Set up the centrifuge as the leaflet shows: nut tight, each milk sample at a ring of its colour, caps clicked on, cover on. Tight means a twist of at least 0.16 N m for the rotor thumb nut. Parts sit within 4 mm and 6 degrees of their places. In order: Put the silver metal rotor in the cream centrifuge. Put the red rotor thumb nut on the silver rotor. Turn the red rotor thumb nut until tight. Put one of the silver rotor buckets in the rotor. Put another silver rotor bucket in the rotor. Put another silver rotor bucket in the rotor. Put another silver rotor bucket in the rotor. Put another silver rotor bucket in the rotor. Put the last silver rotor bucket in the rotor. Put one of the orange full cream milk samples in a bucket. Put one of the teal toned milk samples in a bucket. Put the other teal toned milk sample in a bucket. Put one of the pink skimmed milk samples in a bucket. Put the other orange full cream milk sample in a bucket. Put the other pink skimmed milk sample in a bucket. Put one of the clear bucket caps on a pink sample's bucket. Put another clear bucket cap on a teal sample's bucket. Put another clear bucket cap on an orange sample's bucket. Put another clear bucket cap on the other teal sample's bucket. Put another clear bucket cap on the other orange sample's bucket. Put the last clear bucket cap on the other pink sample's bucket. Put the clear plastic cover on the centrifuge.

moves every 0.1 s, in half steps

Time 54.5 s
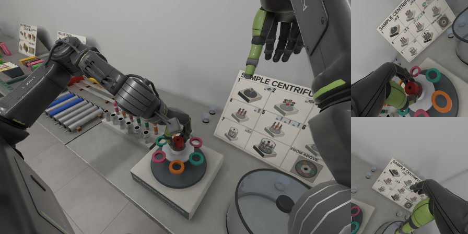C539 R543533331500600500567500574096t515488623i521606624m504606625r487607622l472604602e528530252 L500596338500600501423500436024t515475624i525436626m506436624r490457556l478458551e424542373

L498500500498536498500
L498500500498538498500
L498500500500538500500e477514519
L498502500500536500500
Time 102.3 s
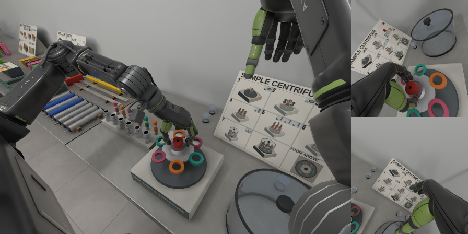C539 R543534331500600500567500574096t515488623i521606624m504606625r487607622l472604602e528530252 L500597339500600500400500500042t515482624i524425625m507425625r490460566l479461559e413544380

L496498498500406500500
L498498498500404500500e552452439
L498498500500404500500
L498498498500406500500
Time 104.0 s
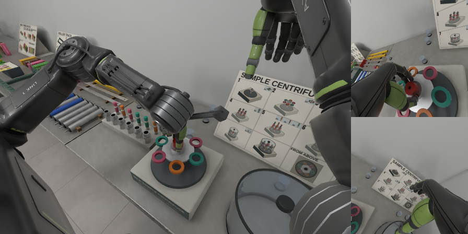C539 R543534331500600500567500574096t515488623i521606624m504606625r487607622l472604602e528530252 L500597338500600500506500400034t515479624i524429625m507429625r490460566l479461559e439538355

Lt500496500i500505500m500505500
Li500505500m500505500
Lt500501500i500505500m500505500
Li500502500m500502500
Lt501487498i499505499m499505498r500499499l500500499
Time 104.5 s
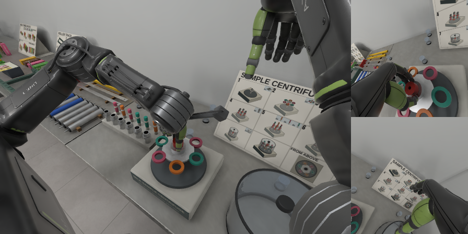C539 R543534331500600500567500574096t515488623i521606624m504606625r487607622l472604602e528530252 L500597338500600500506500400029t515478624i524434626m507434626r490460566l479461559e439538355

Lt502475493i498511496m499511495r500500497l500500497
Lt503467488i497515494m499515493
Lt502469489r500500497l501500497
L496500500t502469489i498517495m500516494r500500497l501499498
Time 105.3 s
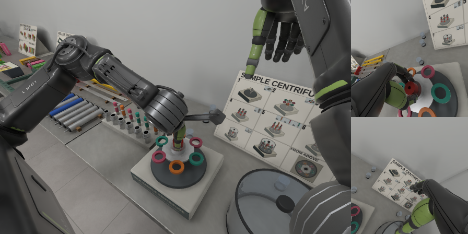C539 R543534331500600500567500574096t515488623i521606624m504606625r487607622l472604602e528530252 L500597338500600500491500400025t516475624i524435625m506435625r491460559l479460554e438538357

L498500500500554500500t501475492i498513496m499513495l500499498
L496500502498564500500t501472490i498515495m500514494r499499498
L496500502498570500500t502469488i498516494m500516493l500499499
L496500502500572500500i497516495l500499499e453510549
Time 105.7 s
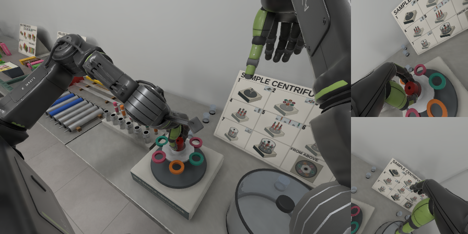C539 R543534331500600500567500574096t515488623i521606624m504606625r487607622l472604602e528530252 L500597338500600500452500412024t516475624i524436625m507435625r490459557l479459552e430539366

L498500500500572498500i497515495r500499499
L498498500500572498500
L498498502500572500500
L498500502500572500500r500498499e457530543
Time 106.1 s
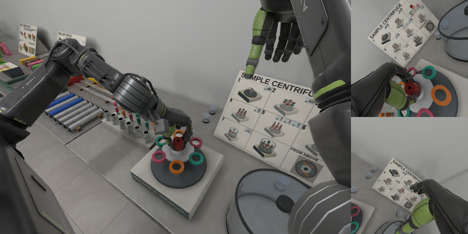C539 R543534331500600500567500574096t515488623i521606624m504606625r487607622l472604602e528530252 L500597338500600500414500449024t516475624i524436625m507435625r490459556l478458551e421543376

L498500502500574500500
L498498502498574500500
L498498502498572500500
L498498502498572498500
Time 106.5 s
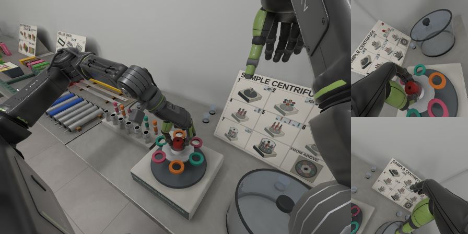C539 R543534331500600500567500574096t515488623i521606624m504606625r487607622l472604602e528530252 L500597338499600500400499501024t518475624i524435625m507436625r490457556l478458551e414551383

L498498500500572498500
L498498500500572500500t497468488m499514494
L498498498500574500500e516542503
L498498498500576500500t493469489i498518494m499512495
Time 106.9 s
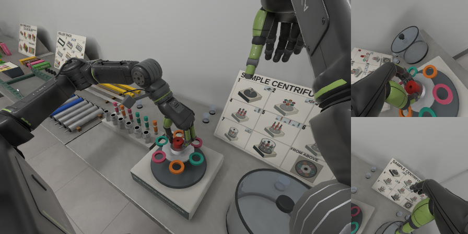C539 R543534331500600500567500574096t515488623i521606624m504606625r487607622l472604602e528530252 L501597339500600500417500556023t522474624i523434625m506438624r490457556l478458551e414561386

L496498496500576500500
L496498496500574500500t491470488m500510495
L494498494500576500500t489471488i499520493
L492498493500578500500t486471488i499521493m501507496e556512466
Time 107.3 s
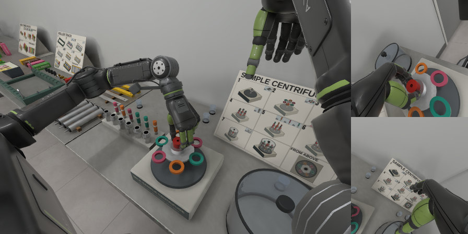C539 R544534331500600500567500574096t515488623i521606624m504606625r487607622l472604602e528530251 L502597339500600500457500590020t527472623i522431626m505442624r490457556l478458551e423568382

L489496491500578500500t483471489i500519494m501506497
L490496493502578500500t480472488i498523492
L487496491502574502500
L485496491500564502500i498525491m502501498
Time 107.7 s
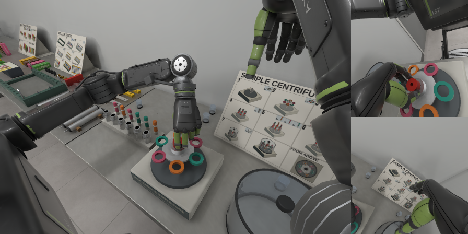C539 R544534331500600500567500574096t515488623i521606624m504606625r487607622l472604602e528531252 L503597339501600500505500600017t521471623i523431626m505447622r490457556l478458551e434569374

L484496493500552502500t493473490i498521494m501503497
L480494497502540502500t507474490i498522494m500504498e526482470
L481494509504524502500t512484495
Lt511482493i498518494m499506498
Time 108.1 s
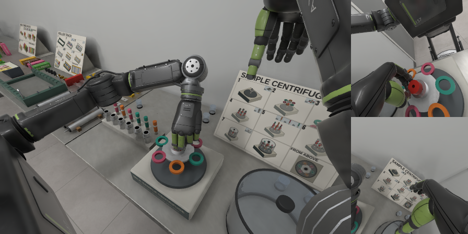C539 R544534330500600500567500574096t515488623i521606624m504606625r487607622l472604602e527530252 L503597336501600498528501596000t506459619i523438626m506449620r490457556l478458551e440567368

Lt511480492i498519493m500506498
hold
Lt512481493
Lt511485495i499517494m499502498r500500501l500500501
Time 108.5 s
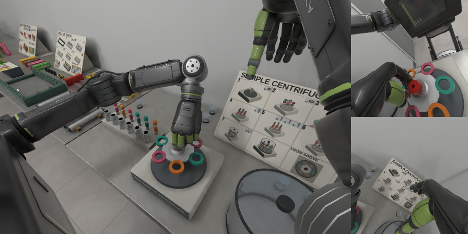C539 R544534331500600500567500574096t515488623i521606624m504606625r487607622l472604602e527530252 L503597336501600498528501596000t506458620i522437626m506450621r490457556l478458551e441567368

L481496511t509501501i501504498m500491502r500503503e500488498
Lt506518504i502492500m501479504r500504506l501502504
Lt505523504i502488500m500481504r500502505l501503507
Lt507523503i502488499m500483502r500500504
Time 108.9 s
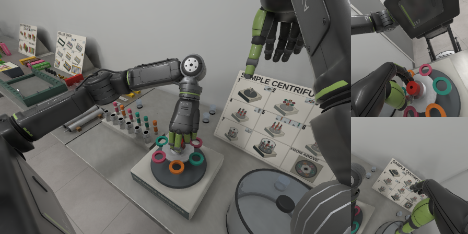C539 R543533331500600500567500574096t515488623i521606624m504606625r487607622l472604602e527530252 L501597338500600499529501596032t508476624i524428626m506431625r490460562l479461557e440565368

Lt512516501r500500502
Lt507505501i500498500r500500502l500500502
Lt503499500m500499500r500500502
L500498498502492500500t500496500r500500502e494492504
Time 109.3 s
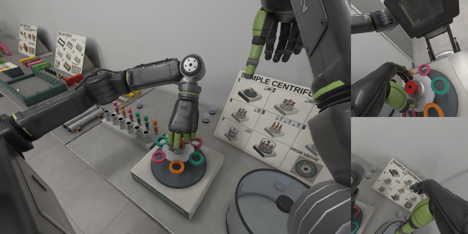C539 R543534331500600500567500574096t515488623i521606624m504606625r487607622l472604602e528531252 L501597338500600500528500596045t516484624i524424625m506425625r490460564l479461559e440565368

L496498500500480500500i500501500r500500502
L494498502500462500500
L496498502500448498500e456498541
L496498502500432498500
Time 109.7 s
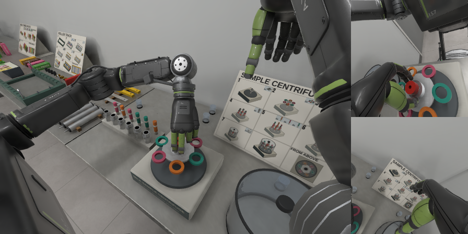C539 R543533331500600500567500574096t515488623i521606624m504606625r487607622l472604602e528530252 L501597338500600500498500600042t515482624i524425625m506425625r490460566l479461560e434564374

L498498500500416500500
L498500498500408500500
L496498500500406498500
L496496500500406498500
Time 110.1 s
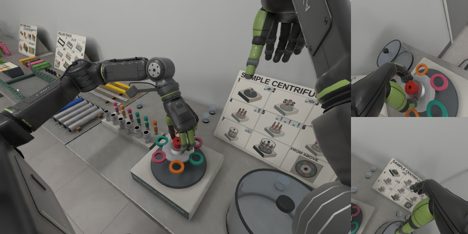C539 R543534331500600500567500574096t515488623i521606624m504606625r487607622l472604602e528530251 L501597338499600501442499582042t515482624i524425625m506425625r490460566l479461560e420562383

L496496500500406498500
L498496500498408498500e460430497
L498496500498412498500
L496496498500412500500
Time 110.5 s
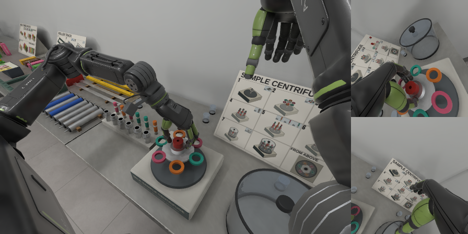C539 R543534331500600500567500574096t515488623i521606624m504606625r487607622l472604602e528530252 L500597339500600500402500521042t515482624i524425625m506425625r490460566l479461560e411548383

L496498498500410500500
L498498500500408500500
L498498500500408500500e537440444
L498496498500406500500
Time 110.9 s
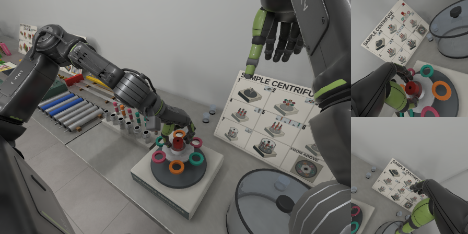C539 R543534331500600500567500574096t515488623i521606624m504606625r487607622l472604602e528530252 L500597339500600500411500455042t515482624i524425625m506425625r490460566l479461560e415534373

L498498498500404500500
L498498498500404500500e559470426
L496498498500404500500
L496498498500410500500e565520456
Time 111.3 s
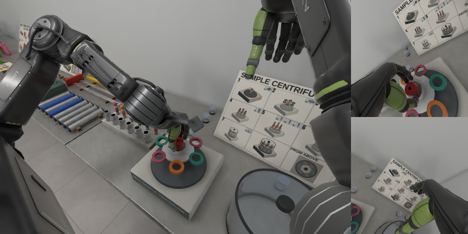C539 R543534331500600500567500574096t515488623i521606624m504606625r487607622l472604602e528530252 L500597338501600500461500408042t515482624i524425625m506425625r490460566l479461560e427527359

L496500498500422500500e563552484
L496500498500438502500e554560495
L496500498500454502500e540546493
L496498498500468500500
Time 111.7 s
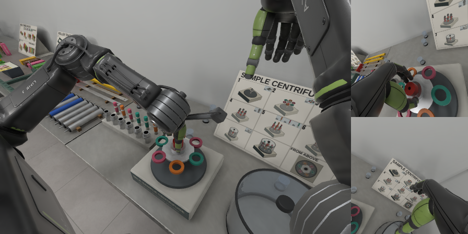C539 R543534331500600500567500574096t515488623i521606624m504606625r487607622l472604602e528530252 L500597338500600500502500400042t515482624i524425625m506425625r490460566l479461560e438537356

hold
hold
hold
hold
Lt500496500i500505500m500505500
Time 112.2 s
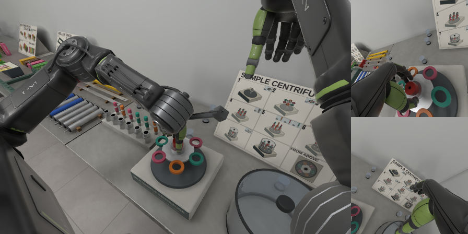C539 R543534331500600500567500574096t515488623i521606624m504606625r487607622l472604602e528530252 L500597338500600500505500400042t515482624i524425625m506425625r490460566l479461560e439538355

hold
Lt500496500i500505500m500505500
Lt500496500i500505500m500505500
Li500505500m500505500
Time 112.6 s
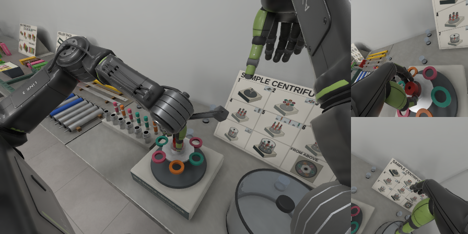C539 R543534331500600500567500574096t515488623i521606624m504606625r487607622l472604602e528530252 L500597338500600500505500400032t515478624i524431625m506431625r490460566l479461560e439538355

Lt500497500i500505500m500505500
Lt500496500i500501500m500499500
Lt500492498i499505498m500504498l500500499
Lt501480494i498510497m500510496r500500498l500500498
Lt503470489i498516495m499516493r500500497l501500497
L496498500t503470489i498516495
L496500500t503470489i498516495m499516493r500500497l501499497
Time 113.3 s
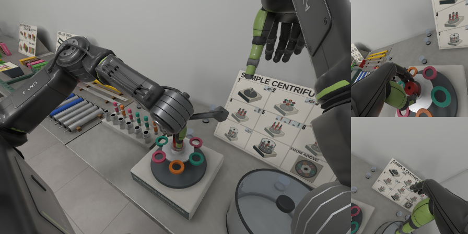C539 R543534331500600500567500574096t515488623i521606624m504606625r487607622l472604602e528530252 L500597338500600500505500400025t515474624i524435625m506434625r490460564l479461557e439538355

L496500500500502500500m500516494r500500497
L496500500500512500500l500500498
L498500500498524500500r500500497l500500498
L498500500498536500500
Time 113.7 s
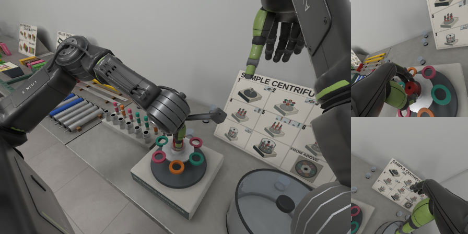C539 R543534331500600500567500574096t515488623i521606624m504606625r487607622l472604602e528530252 L500597338500600500496500400024t517474624i525435625m506434625r490460560l479460554e438538357

L498500500500548500500i497515495r500499497l500499498e476510534
L498500500500562500500
L500500500500570500500t496470489m500513495l500499498
L500500500500574498500t493470489i498516495r499499499e458522557
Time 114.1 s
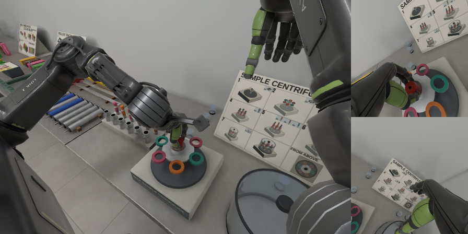C539 R543534331500600500567500574096t515488623i521606624m504606625r487607622l472604602e528531252 L500597338499600500456500410022t525473624i524435625m506438624r491459557l479459552e431540365

L500498500500576498500t489471489m500510496l500499499
L500498498500576500500
L502498496500576500500t481472489i498517494m501507496r500498499
L502498494498576498500t477473489i498518494
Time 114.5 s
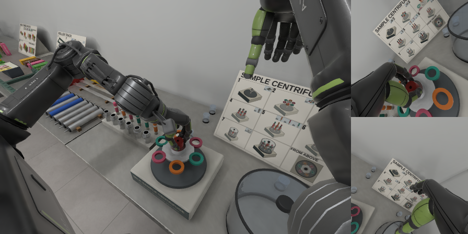C539 R543534331500600500567500574096t515488623i521606624m504606625r487607622l472604602e528530252 L500597339499600500421500439017t533469622i524434625m504442624r490459557l478458551e422546376

L500496496498576498500t486472490i497520494m501511495
L502496494498578498500e462536534
L501496492498580498500
L499496488498580500500t480475491i498522493m501508495
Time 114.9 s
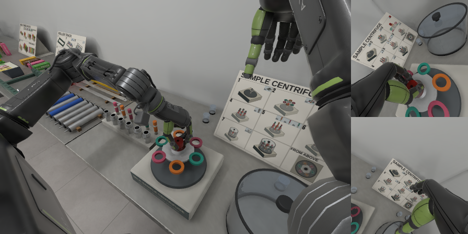C539 R543534332500600500567500574096t515488623i521606624m504606625r487607622l472604602e528530252 L500598340500600501400500494006t543462620i522435625m504448622r490457556l478458551e414553384

L497496486498578500500
L497496484498578502500m501506496
L495496486498578502500
L491496487498578504500
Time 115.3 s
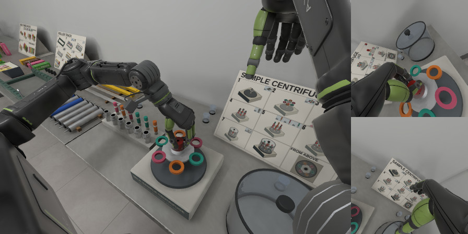C539 R544534331500600500567500574096t515488623i521606624m504606625r487607622l472604602e528530251 L502597340501600501408501540000t543455617i523436626m505451621r490457556l478458551e414562386

L487496489498578504500t477484495i497523493m500505497
L485496491496578504500e543528481
L484496493498578506500
L482496495500578506500i498522492e554506469
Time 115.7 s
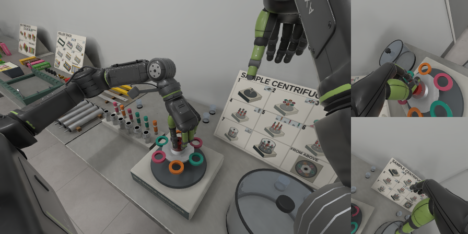C539 R544534331499600500567500574096t515488623i521606624m504606625r487607622l472604602e528531251 L503597339502600500442501581000t544446614i522438626m505459619r490457556l478458551e422569383

L482498495500578506500
L480498499500576506500t479498501
L478498503502572506500t487500502i497524491m500499501
L480500507502564504500t488501503m500498502
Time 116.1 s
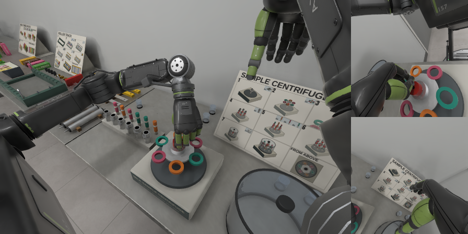C539 R544534330500600500567500574096t515488623i521606624m504606625r487607622l472604602e528530251 L503597337501600499492501600000t531437610i523439627m505461616r490457556l478458551e434569374

L483500509502552502500e540488461
L483500509502538502500t490502503i501524491m500497503
L483502511502526502500e519486479
hold
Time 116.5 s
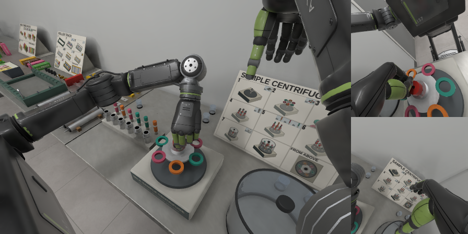C539 R544534331500600500567500574096t515488623i521606624m504606625r487607622l472604602e528530252 L503597336501600498527501596000t527435611i516440626m505465615r490457556l478458551e440567368

L483502513t492502502
hold
hold
Lt494504504i504521493m500493504
Lt491518509i506512496m500487505r500502502l500501501
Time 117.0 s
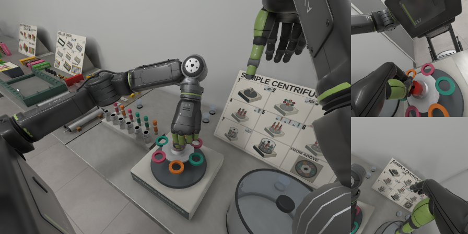C539 R543534331500600500567500574096t515488623i521606624m504606625r487607622l472604602e527530252 L503597336501600499528501596000t527435611i516439626m505465616r490457556l478458551e440566368

Lt489536512i506497499m501469509r500502506l501502506
L483502513504502502500t487543513i504487499m501463510l501502505
Lt489541513m502461512r500501505l500501504
L483504519t487547514i502487500m502461513r500500502
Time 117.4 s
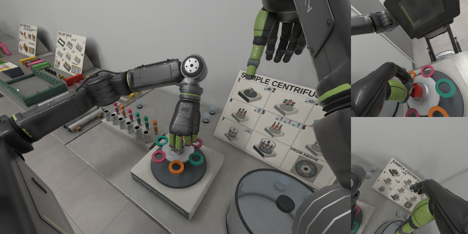C539 R543533330500600500567500574096t515488623i521606624m504606625r487607622l472604602e527530252 L501596335501600500530500595000t523442612i522429626m506434624r490459562l479461556e440566368

Lt488551512i501496500m501488502r500500502l500500502
Lt490556511m500499500r500500502
Lt491563509r500500502l500500502
Lt491564508r500500502l500500502
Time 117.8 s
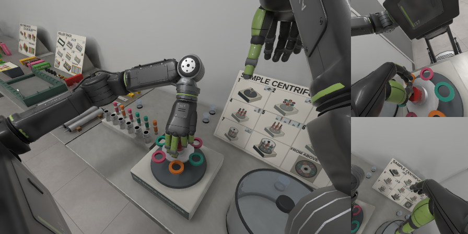C539 R542533330500600500567500574096t515488623i521606624m504606625r487607622l472604602e527531252 L499596334501600499531500595008t519447613i523425626m507423625r490460564l479461558e440566368

hold
Lt491561507
L510514535502490502500t492559506
L510514535502478502500t492560506
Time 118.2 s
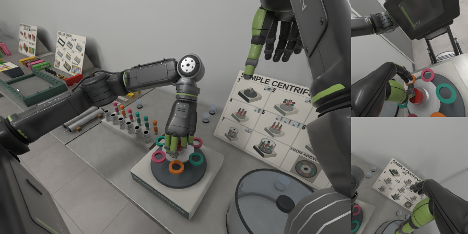C539 R542533330500600500567500574096t515488623i521606624m504606625r487607622l472604602e527531253 L499595333501600499530501595012t520451615i523425626m507424625r490459566l479461560e440566368

L510514537502464502500t492560507
L508514538502448502500t491559507
L507514540502432502500e447502549
L507516540502416502500m500501500
